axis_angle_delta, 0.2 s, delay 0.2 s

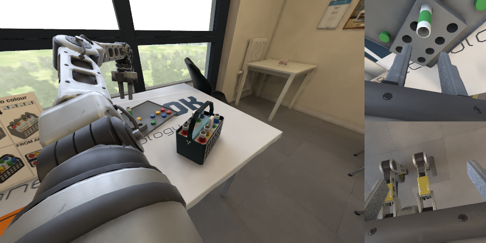R 351 -198 1047, 0 0 -100, 0 -100 0, 110. L 151 715 929, -20 -19 -96, 68 -73 0, 38. Base. Head 58 36. Camera 87 74 1191, 43 69 -59, 85 -53 0

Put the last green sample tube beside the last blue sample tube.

right position: 0.0 0.0 0.0
left position: -0.4 0.2 -3.5; rotation: 0.24 -0.11 -0.97 1.7
head: -0.1 0.0
